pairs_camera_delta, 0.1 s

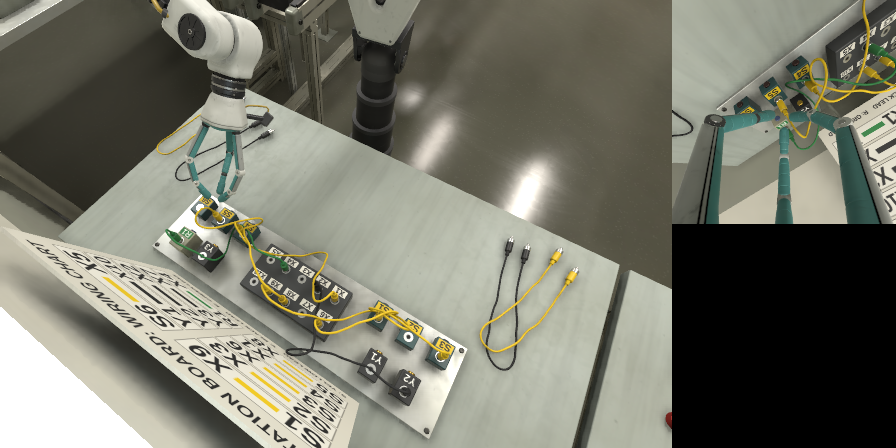R -252 -64 690, -27 86 44, -3 45 -89, 22, tips 0 -22 199, 13 8 199, -13 8 199. Base. Camera 688, -2 -46 -89

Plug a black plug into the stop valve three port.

position x=+4 y=-33 z=-9 rotation rx=+6.6 ry=+6.2 rz=+1.2 grip=+1 thumb thumb_x=+0 thumb_y=+1 thumb_z=+0 index index_x=-1 index_y=+1 index_z=+0 middle middle_x=+0 middle_y=+0 middle_z=+0 | base forward=+0 left=+0 turn_left=+0.0
